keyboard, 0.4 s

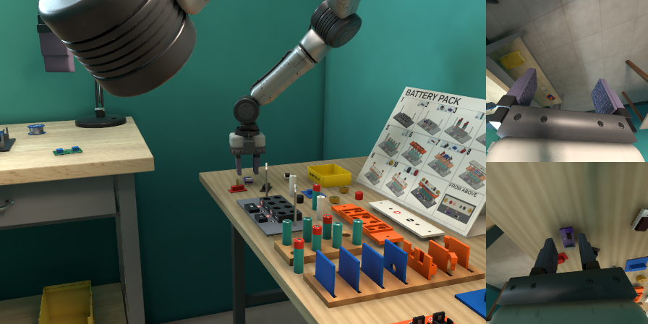R 7 398 1368, 0 100 0, 99 0 12, 37. L -229 45 715, 0 100 0, -23 0 -97, 94. Base. Camera 439, 0 26 96, 100 1 0

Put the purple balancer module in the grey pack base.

R> d1 f17 s1 x26
